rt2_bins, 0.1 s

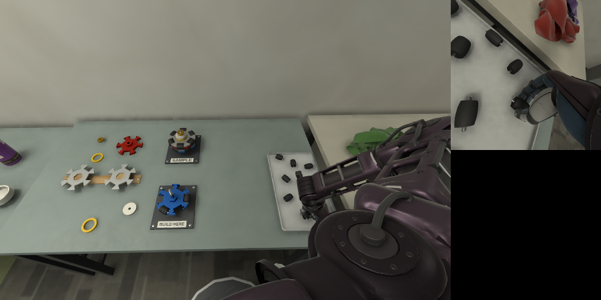R 195 -425 24, 13 18 -98, -55 -81 -22, 17, tips 12 23 105, 20 52 106, 5 53 105, -8 33 49, -17 33 44. Base. Head -31 50. Camera 116 -43 690, 55 -33 -77, -51 -86 0

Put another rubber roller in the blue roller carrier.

0 128 128 133 128 128 128 247 128 128 128 128 128 128 128 128 128 128 128 128 128 128 128 128 128 128 128 128
